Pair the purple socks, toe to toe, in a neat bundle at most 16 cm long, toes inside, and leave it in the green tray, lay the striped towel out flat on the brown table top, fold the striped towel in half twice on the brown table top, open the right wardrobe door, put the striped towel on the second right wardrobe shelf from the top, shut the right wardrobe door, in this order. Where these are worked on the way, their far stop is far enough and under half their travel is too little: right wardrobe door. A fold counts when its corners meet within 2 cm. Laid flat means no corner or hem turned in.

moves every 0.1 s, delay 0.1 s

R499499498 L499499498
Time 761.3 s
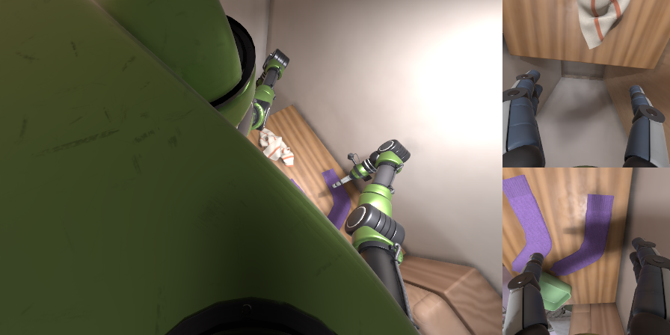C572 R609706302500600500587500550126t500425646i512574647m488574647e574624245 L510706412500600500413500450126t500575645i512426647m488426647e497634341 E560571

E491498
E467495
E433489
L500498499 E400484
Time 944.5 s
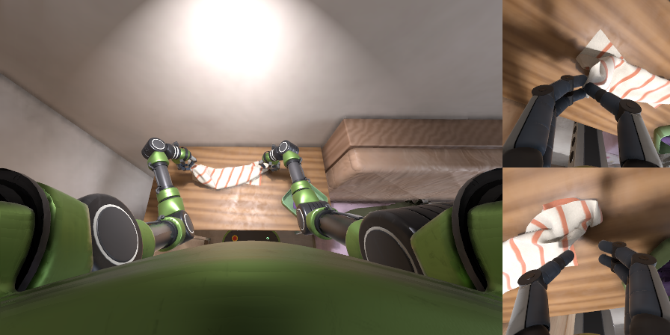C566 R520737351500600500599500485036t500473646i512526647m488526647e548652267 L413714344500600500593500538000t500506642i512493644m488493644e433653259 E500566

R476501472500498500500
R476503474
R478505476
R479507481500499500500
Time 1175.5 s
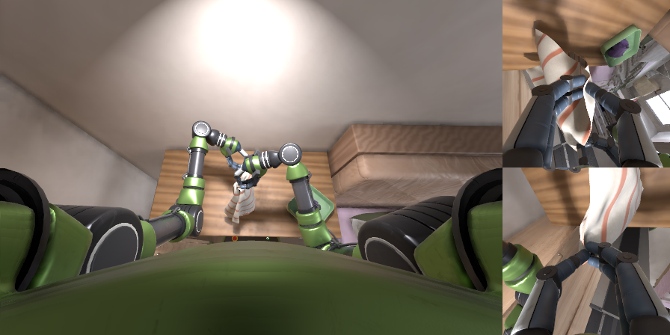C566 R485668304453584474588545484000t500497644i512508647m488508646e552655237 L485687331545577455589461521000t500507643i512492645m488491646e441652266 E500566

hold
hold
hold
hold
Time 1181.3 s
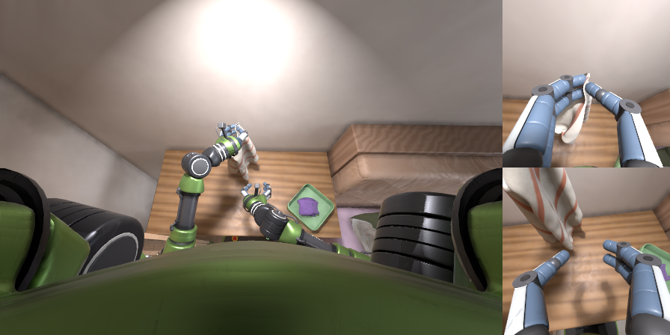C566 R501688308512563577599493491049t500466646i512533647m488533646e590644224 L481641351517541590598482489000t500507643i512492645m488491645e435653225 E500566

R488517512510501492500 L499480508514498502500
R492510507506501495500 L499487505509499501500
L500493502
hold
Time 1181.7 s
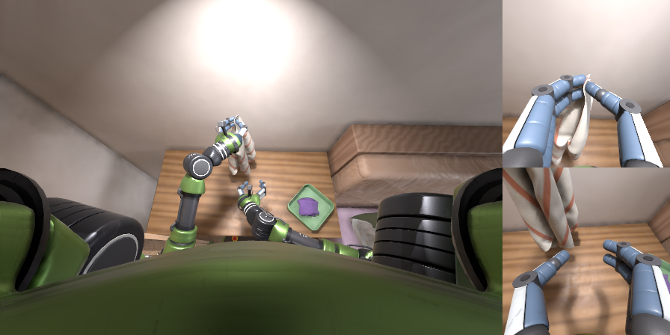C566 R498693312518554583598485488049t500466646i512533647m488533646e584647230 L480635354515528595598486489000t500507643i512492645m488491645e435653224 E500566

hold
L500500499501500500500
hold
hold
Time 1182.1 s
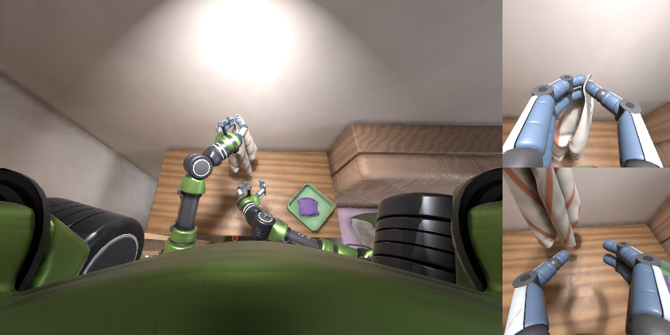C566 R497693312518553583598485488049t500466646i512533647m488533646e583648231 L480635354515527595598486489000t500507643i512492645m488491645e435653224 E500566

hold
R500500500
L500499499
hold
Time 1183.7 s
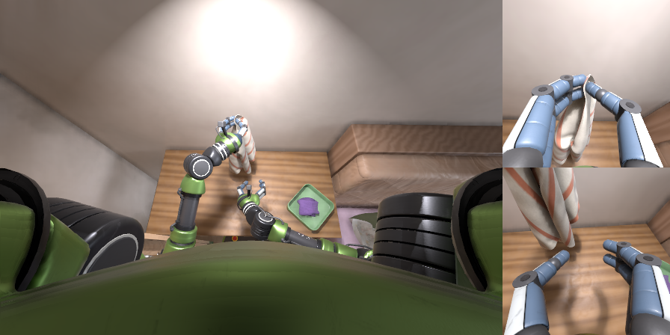C566 R497693312518553583598485488049t500466646i512533647m488533646e583648230 L480635354515526595598486489000t500507643i512492645m488491645e435653224 E500566

hold
hold
hold
hold
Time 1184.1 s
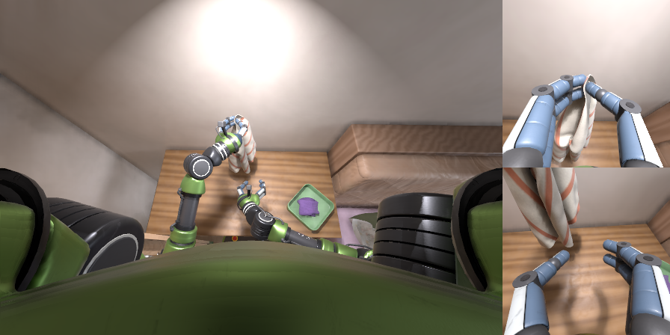C566 R497693312518553583598485488049t500466646i512533647m488533646e583648230 L480635354515526595598486489000t500507643i512492645m488491645e435653224 E500566

hold
hold
hold
hold
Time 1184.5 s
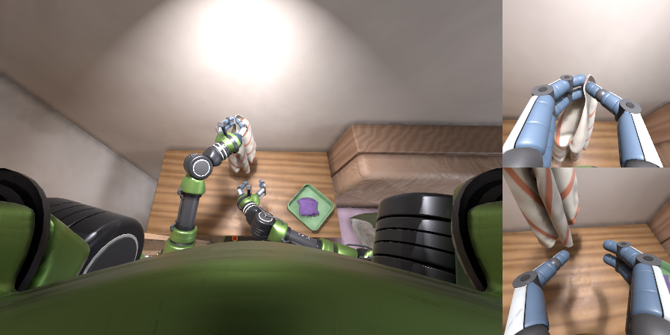C566 R497693312518553583598485488049t500466646i512533647m488533646e583648230 L480635354515526595598486489000t500507643i512492645m488491645e435653224 E500566

hold
hold
hold
hold
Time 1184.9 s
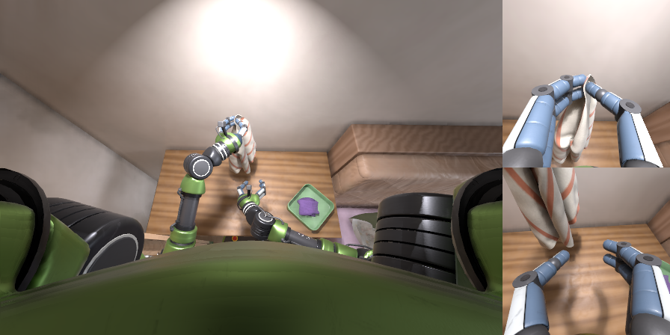C566 R497693312518553583598485488049t500466646i512533647m488533646e583648230 L480635354515526595598486489000t500507643i512492645m488491645e435653224 E500566

hold
hold
hold
hold
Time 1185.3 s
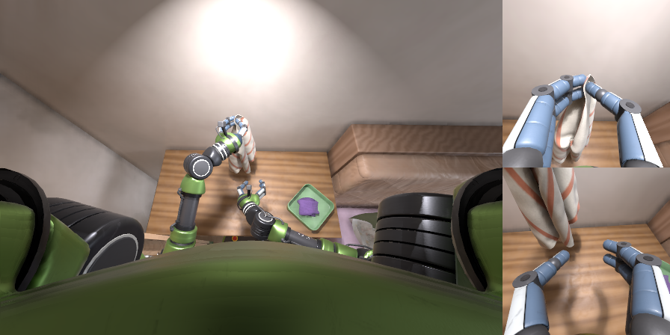C566 R497693312518553583598485488049t500466646i512533647m488533646e583648230 L480635354515526595598486489000t500507643i512492645m488491645e435653224 E500566

hold
hold
hold
hold
hold
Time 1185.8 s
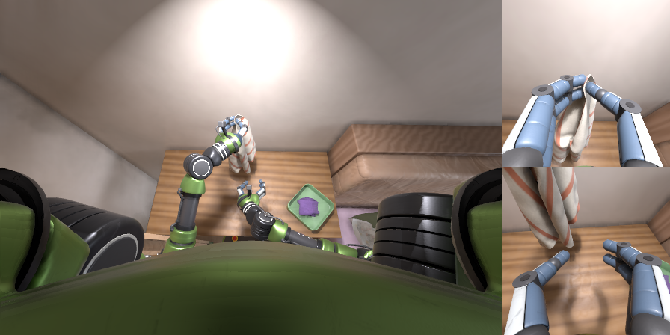C566 R497693312518553583598485488049t500466646i512533647m488533646e583648230 L480635354515526595598486489000t500507643i512492645m488491645e435653224 E500566

hold
hold
hold
hold
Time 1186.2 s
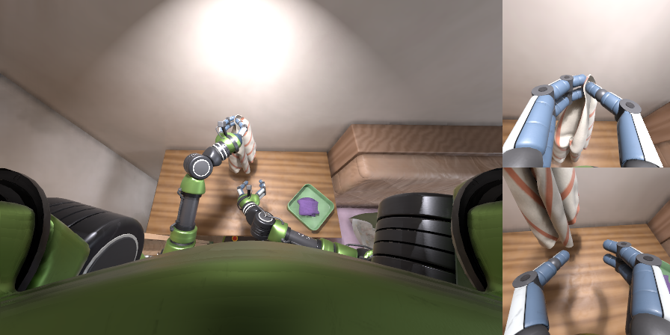C566 R497693312518553583598485488049t500466646i512533647m488533646e583648230 L480635354515526595598486489000t500507643i512492645m488491645e435653224 E500566

hold
hold
hold
R504502500499501500500 L505500501499502501500
R508505502497502499500 L510502504499504502500
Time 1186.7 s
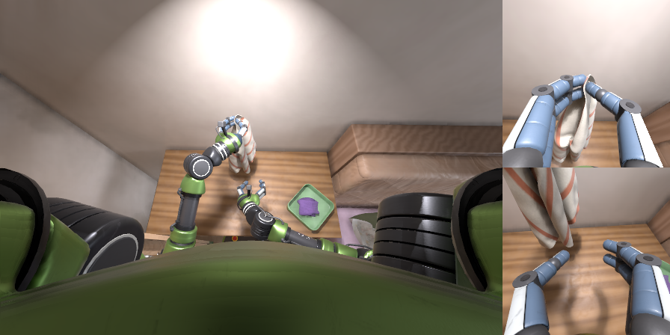C566 R497693312518553583598485488049t500466646i512533647m488533646e583648230 L480635354515526595598486489000t500507643i512492645m488491645e435653224 E500566

R515509503495504498500 L519504506498507502500
R520512504493506497500 L526507508497509503500
R526514504492508496500 L532508510496512504500
R529515505491508496500 L536511512495514505500
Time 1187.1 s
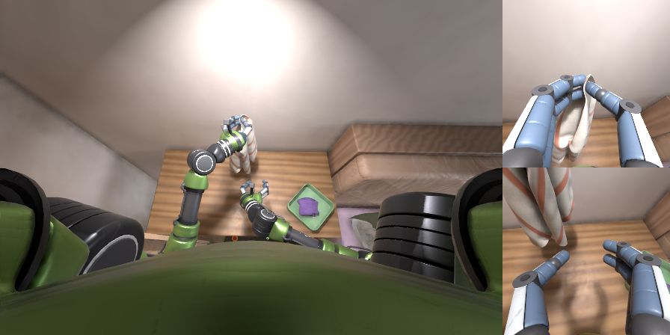C566 R502696313523557579597482485049t500466646i512533647m488533646e583648229 L486637356521529593598489482000t500507643i512492645m488491645e435653229 E500566

R531515505490509495500 L537513512495515505500
R531515505489509496500 L537515512495515505500
R531515503489509496500 L535516511495515505500
R530515502488508497500 L533518510495515505500
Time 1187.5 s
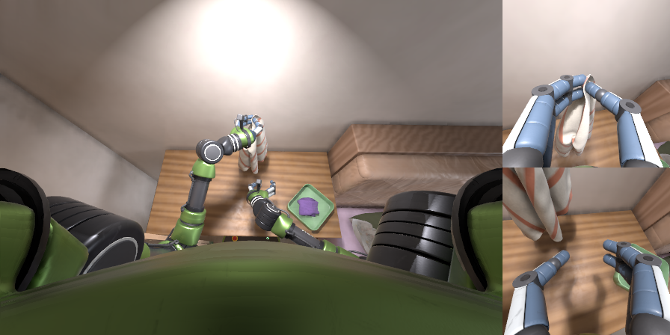C566 R512701315533564570595476478049t500466646i512533647m488533646e581647224 L498641360533535588594493468000t500507643i512492645m488491645e438655239 E500566

R529515500488508498500 L532520508495515505500
R528515499487508499500 L531522507496515506500
R527515498487508499500 L533526505496515506500
R526515497487508499500 L534530503496515506500
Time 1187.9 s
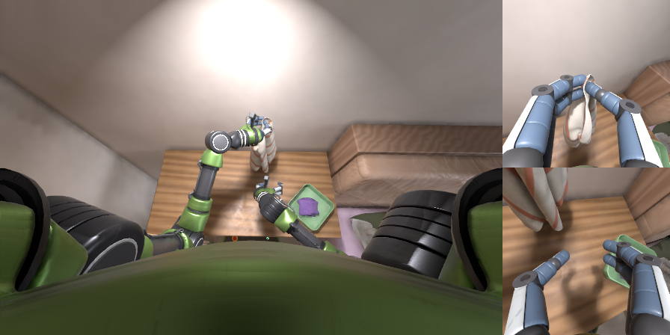C566 R521706315540571558592471473049t500466646i512533647m488533646e577647219 L508648363544541580588496453000t500507643i512492645m488491645e441655249 E500566

R525515496488507500500 L534533502495514506500
R524514494488507501500 L532534501495514506500
R523514493488506502500 L526533501495514506500
R522514492487506504500 L520532500496514505500
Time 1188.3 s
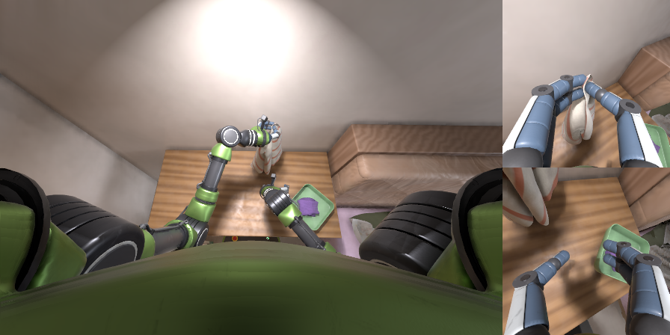C566 R529711314543578544590467471049t500466646i512533647m488533646e572648216 L519658364552548570580499440000t500507643i512492645m488491645e445654256 E500566

R519513492487506505500 L509529497496511504500
R517512491487506505500 L499528490497508504500
R513511491488506506500 L487527480497505503500
R511509492489506507500 L477526470497503503500
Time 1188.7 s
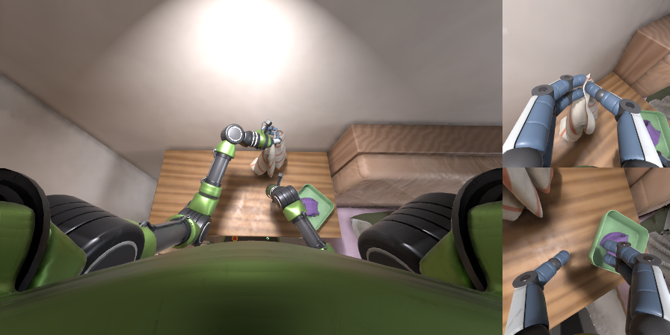C566 R535716311542586530589467470049t500466646i512533647m488533646e567648212 L522668362558554562573500432000t500507643i512492645m488491645e446653261 E500566

R509508492490505508500 L471526464497503502500
R508506492491505509500 L469526463498502502500
R507506492491504510500 L471526466498502502500
R506505493492504509500 L474526470498501502500
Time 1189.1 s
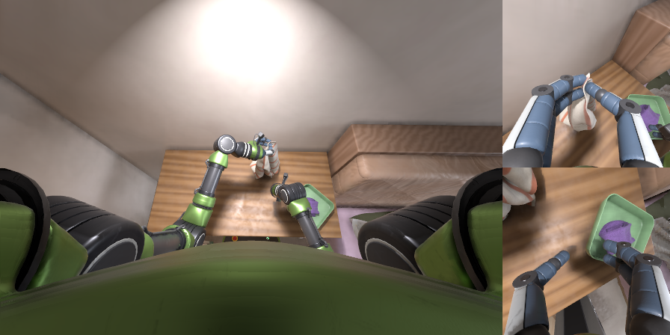C566 R538718308535592518590472468049t500466646i512533647m488533646e561648212 L514677352558557558571500429000t500507643i512492645m488491645e442654252 E500566

R504503495494503508500 L476526473
R502502496495503506500 L476527474498500502500
L474528474
L473530473499500502500
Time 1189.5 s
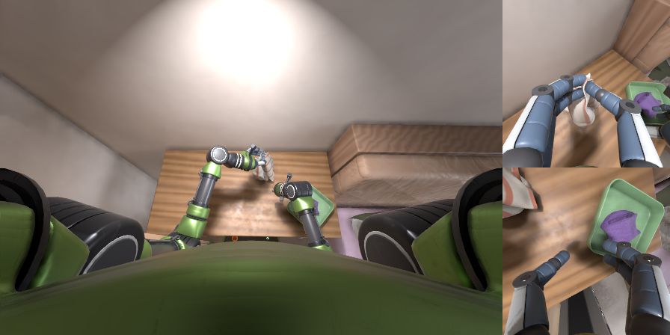C566 R540720307528596510591477466049t500466646i512533647m488533646e557649211 L506685344558559557570500429000t500507643i512492645m488491645e439655243 E500566

R500499499 L473531473499500502500
L473532474498500502500
L474532475498500502500
L475531477
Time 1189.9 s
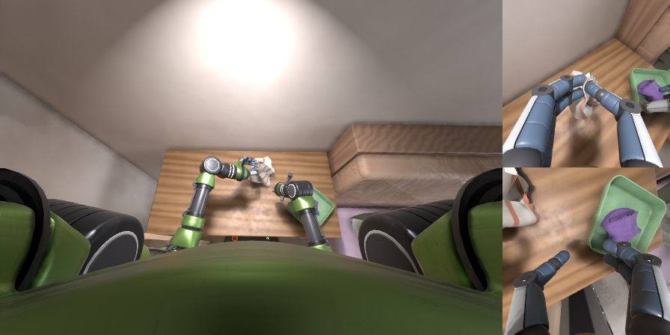C566 R540720307527596509591478466049t500466646i512533647m488533646e556649212 L498695336557561556570500429000t500507643i512492645m488491645e438654234 E500566

L475531477499500502500
L475530477498500502500
L475530477
L475529476498500502500
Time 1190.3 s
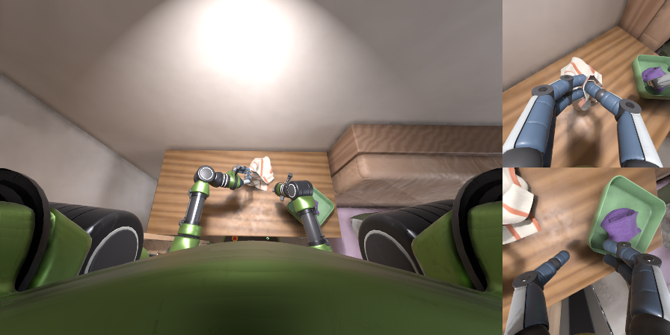C566 R540720307527596509591478466049t500466646i512533647m488533646e556649212 L490705329556562555570500429000t500507643i512492645m488491645e438653228 E500566

L475529475
L476530474498500502500
L476530474
L477529475498500502500
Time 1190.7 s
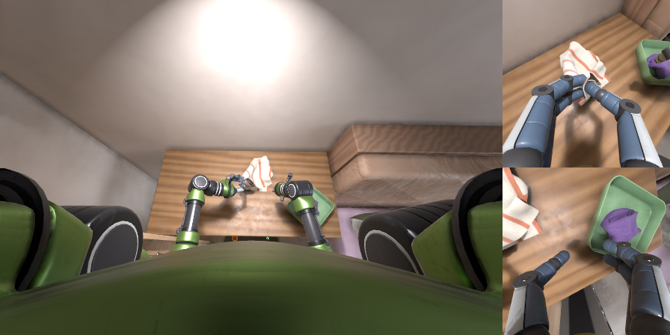C566 R540720307527596509591478466049t500466646i512533647m488533646e556649212 L482714322555564554570500429000t500507643i512492645m488491645e440652223 E500566

L477528475
L476528475498499502500
L476527475
L476527475498500502500
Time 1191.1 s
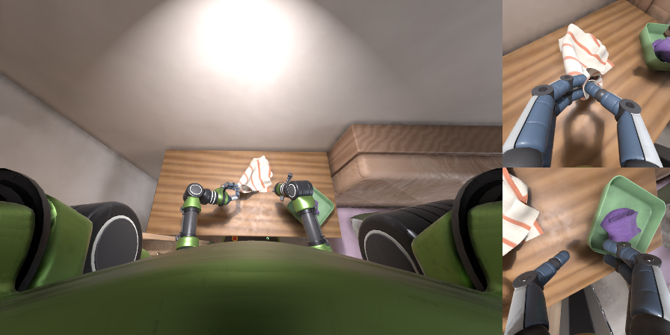C566 R540720307527596509591478466049t500466646i512533647m488533646e556649212 L475723314554566553570500429000t500507643i512492645m488491645e443651220 E500566

L477527475498500502500
L477527475
L476526475498500502500
L476525474498500502500
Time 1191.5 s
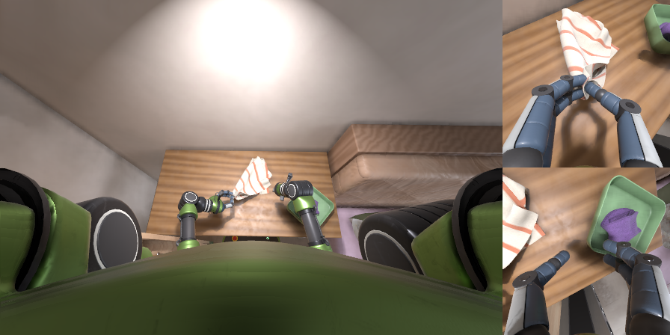C566 R540720307527596509591478466049t500466646i512533647m488533646e556649212 L467732307553567552570500429000t500507643i512492645m488491645e447651219 E500566

L476524475498500503500
L477524475
L477522477
L478520479498500502500
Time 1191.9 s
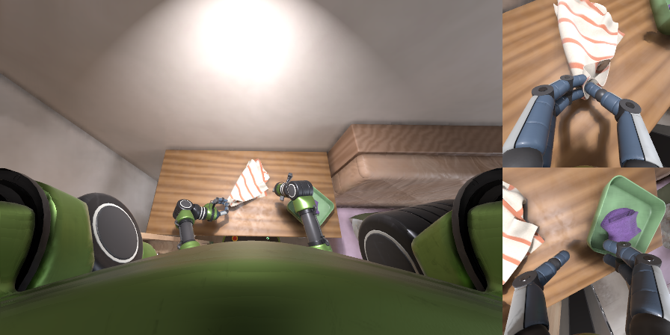C566 R540720307527596509591478466049t500466646i512533647m488533646e556649212 L460739299551569551570500429000t500507643i512492645m488491645e452651221 E500566

L482517483
L487514486
L492509491
L496505495
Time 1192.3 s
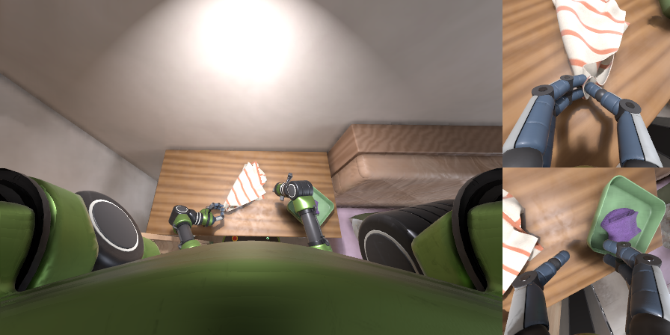C566 R540720307527596509591478466049t500466646i512533647m488533646e556649212 L454745294550570550570500429000t500507643i512492645m488491645e455652225 E500566

hold
hold
hold
hold
hold
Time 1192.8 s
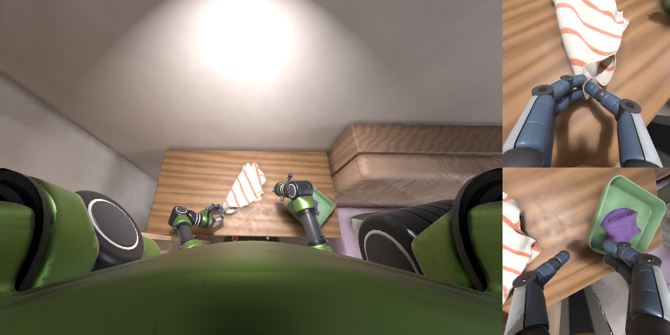C566 R540720307527596509591478466049t500466646i512533647m488533646e556649212 L454746293550571550570500429000t500507643i512492645m488491645e455652226 E500566

R500500500
L499500500
hold
R500500500
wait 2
Lt500485492i500512495m500513494
Lt500497498i500502499m500503498
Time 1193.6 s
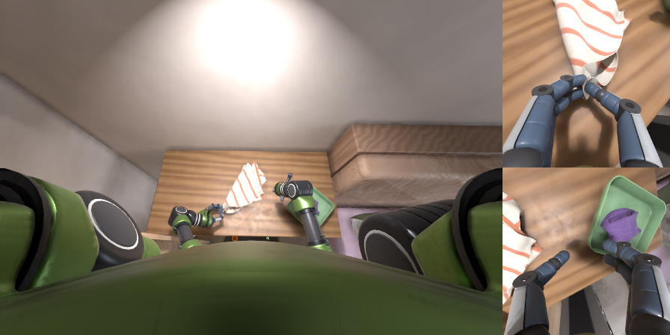C566 R540720307527596509591478466049t500466646i512533647m488533646e556649212 L453746293550571550570500429000t500507643i512492645m488491645e455652226 E500566

Lt500511502i500490501m500491501
Lt500516502i500486501m500487501
Lt500517503i500484502m500486502
Lt500509501i500491501m500492501
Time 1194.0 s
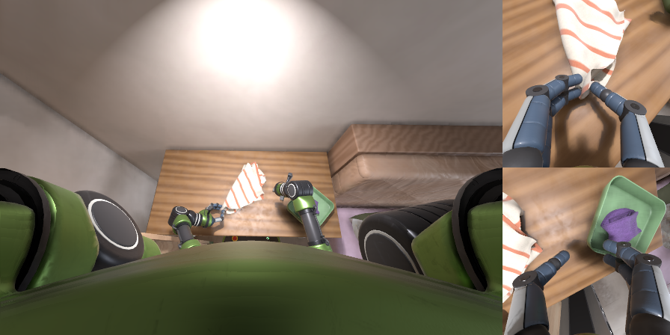C566 R540720307527596509591478466049t500466646i512533647m488533646e556649212 L453746293550571550570500429017t500518645i512483646m488483646e455652226 E500566

Li500497500m500497500
hold
Li500501500
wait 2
L500498500t500501500i500498500m500499500
L499491501t500502500m500498500
L498483503499499500500t500502500i500497500
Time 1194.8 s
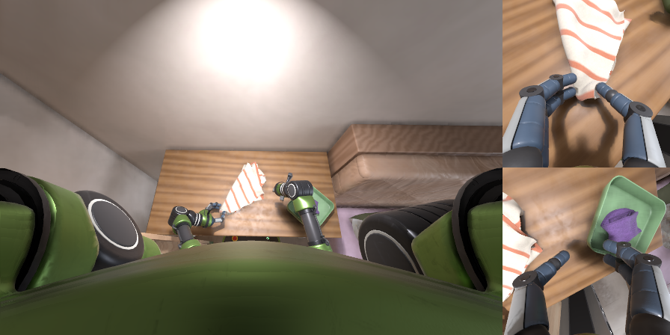C566 R540720307527596509591478466049t500466646i512533647m488533646e556649212 L453745293550571550570500429029t500524645i512478646m488477646e455652226 E500566

L499476508495496501500m500498500
L503472514490493502500t500502500i500498500m500498500
L509472520485489502500
L514474526483487502500
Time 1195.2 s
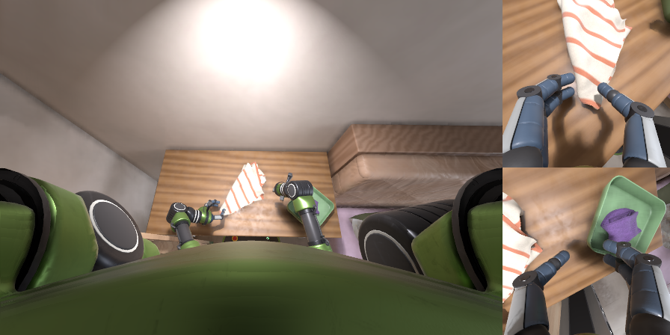C566 R540720307527596509591478466049t500466646i512533647m488533646e556649212 L453738296547575547573497432034t500526645i512475646m488475647e456651223 E500566

L517479528482485502500i500499500m500499500
L519484529483483502500
L519489529484482502500
L520492528484481502500
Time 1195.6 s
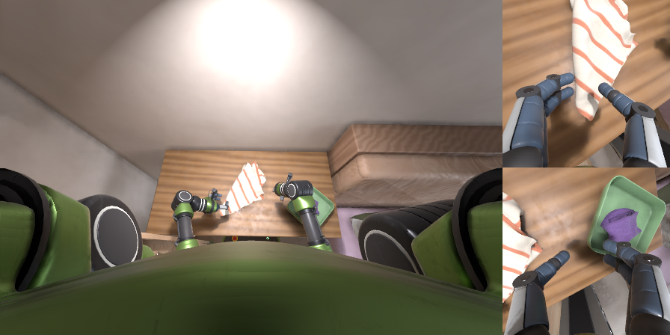C566 R540720307527596509591478466049t500466646i512533647m488533646e556649212 L458732304537584539584488447036t500527645i512474646m488474647e450651219 E500566

L521494528485480502500
L522495527485480502500
L524496524485480502500
L527496522485480503500
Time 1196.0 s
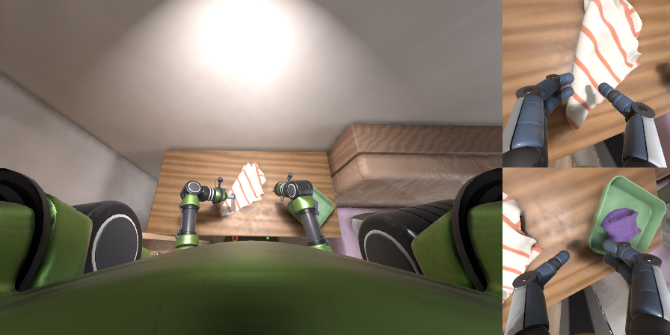C566 R540720307527596509591478466049t500466646i512533647m488533646e556649212 L464731313527591530593483468036t500527645i512474646m488474647e443652221 E500566

L529496518485480503500
L530496515485480503500
L531499510487479503500
L533502506489478503500
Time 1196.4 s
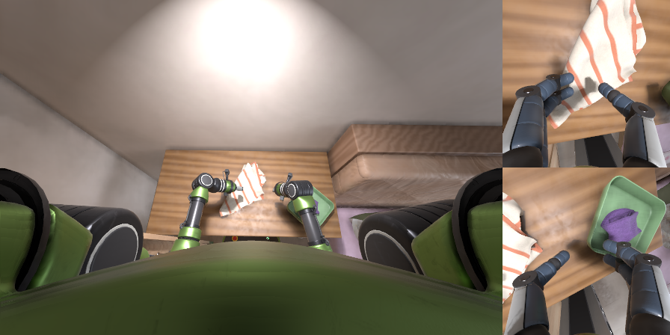C566 R540720307527596509591478466049t500466646i512533647m488533646e556649212 L473730319518596520598484491036t500527645i512474646m488474647e439653226 E500566

L536508503490478504500
L538514502490478504500
L541520502491477505500
L543525501491477505500
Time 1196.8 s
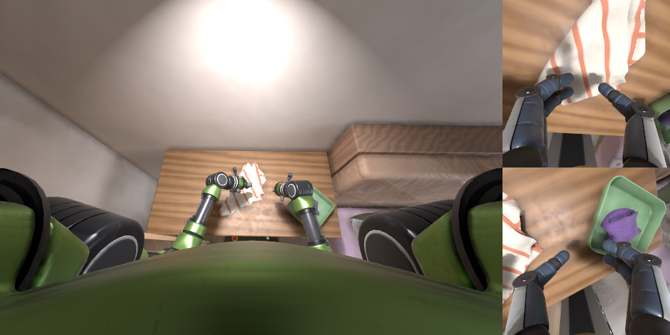C566 R540720307527596509591478466049t500466646i512533647m488533646e556649212 L483733320509599511598489517036t500527645i512474646m488474647e436654231 E500566

L543527500492478505500
L540528499493481504500
L533524499494484503500
L526519499495488502500
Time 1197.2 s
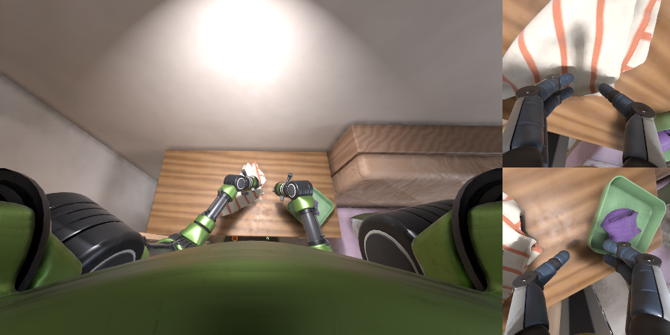C566 R540720307527596509591478466049t500466646i512533647m488533646e556649212 L496742320501600503592497539036t500527645i512474646m488474647e438655241 E500566

L517511499497492501500
hold
hold
hold
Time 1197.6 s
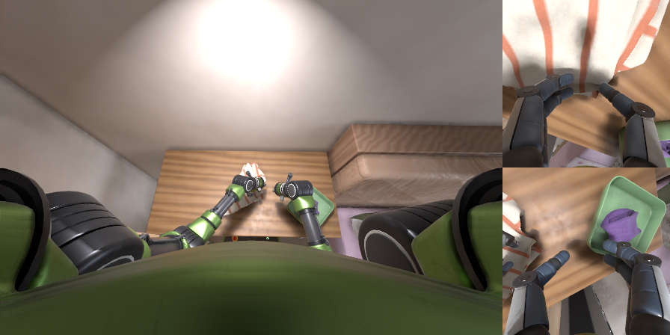C566 R540720307527596509591478466049t500466646i512533647m488533646e556649212 L501746320500600500588500547036t500527645i512474646m488474647e441655246 E500566

L500500499
hold
L500501499
L500505499
L501510499
L501514499
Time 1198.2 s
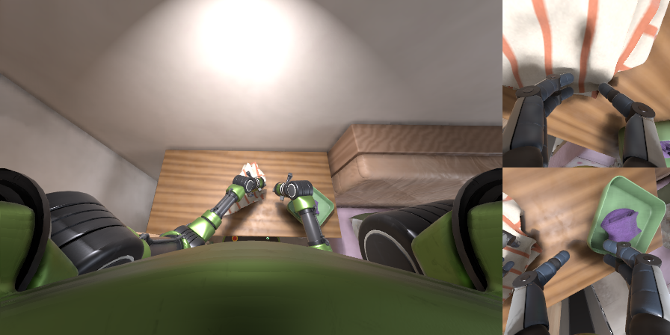C566 R540720307527596509591478466049t500466646i512533647m488533646e556649212 L501746320500600500588500547036t500527645i512474646m488474647e441655247 E500566

L501516499
L501517499
L501516500
L501512500
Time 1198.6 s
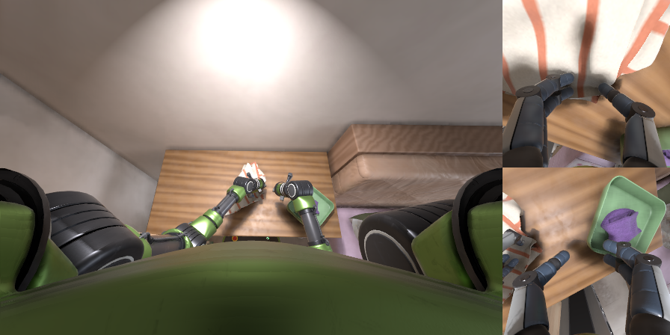C566 R540720307527596509591478466049t500466646i512533647m488533646e556649212 L502751320500600500588500547036t500527645i512474646m488474647e443655249 E500566

hold
hold
hold
hold
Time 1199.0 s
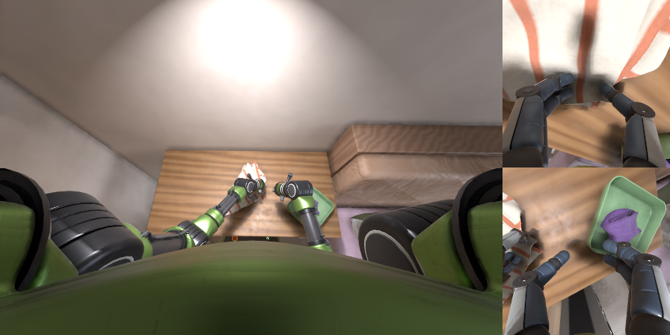C566 R540720307527596509591478466049t500466646i512533647m488533646e556649212 L502754320500600500588500547036t500527645i512474646m488474647e444655250 E500566

hold
L500500499
L500501499
L500502499
L499502499
L499502499
L499502499
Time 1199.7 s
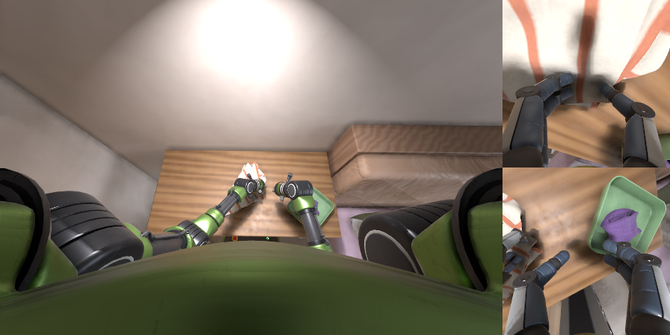C566 R540720307527596509591478466049t500466646i512533647m488533646e556649212 L502755320500600500588500547036t500527645i512474646m488474647e444654251 E500566

L500502499
L500502500
L500502500i500500501
hold
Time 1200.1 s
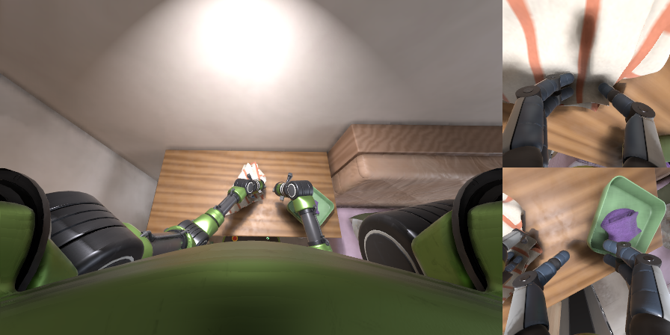C566 R540720307527596509591478466049t500466646i512533647m488533646e556649212 L502755320500600500588500547036t500527645i512474646m488474647e444654251 E500566

L500501499
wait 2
Lt500499500i500503500m500502500
Lt500495499i500505499m500504499
Lt500486496i500512497m500511497
